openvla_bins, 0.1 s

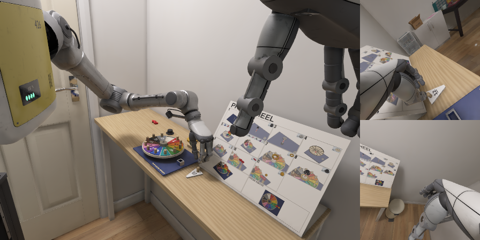R 119 0 230, -5 92 38, 99 -1 17, 104, tips 9 -10 133, 25 112 135, 7 113 135, -11 113 131. L 73 146 846, 0 95 31, -57 -26 78, 16, tips 16 -34 134, 25 -67 135, 6 -67 135, -11 -43 71. Base. Camera 519, 5 -93 -38

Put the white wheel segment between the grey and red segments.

128 128 128 128 128 128 255 128 128 128 128 128 128 128 128 128 128 128 128 128 131 130 128 128 128 41 128 128 128 128 128 128 128 128 128 128 128 128 128 128 128
